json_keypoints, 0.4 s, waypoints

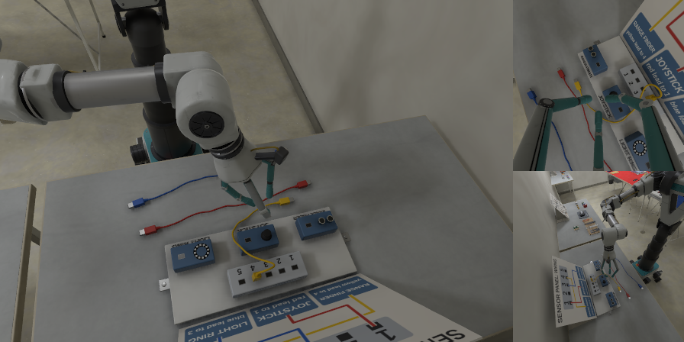R 611 109 921, 18 33 -93, 48 -85 -21, 30, tips 0 -21 199, 18 11 200, -18 11 199. Camera 850 -62 1503, -46 28 -84, 39 92 9
{"arm": {"points": [589.5, 69.4, 1032.5, 599.5, 130.2, 926.6, 623.4, 88.0, 916.3], "thumb": [0.0, -21.4, 199.3], "index": [18.2, 10.9, 199.6], "middle": [-18.1, 10.6, 199.3]}}

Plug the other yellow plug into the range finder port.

{"arm": {"points": [565.6, 72.1, 982.3, 578.1, 160.8, 898.7, 583.5, 119.8, 870.8], "index": [18.1, 10.9, 199.7], "middle": [-18.2, 10.6, 199.3]}}
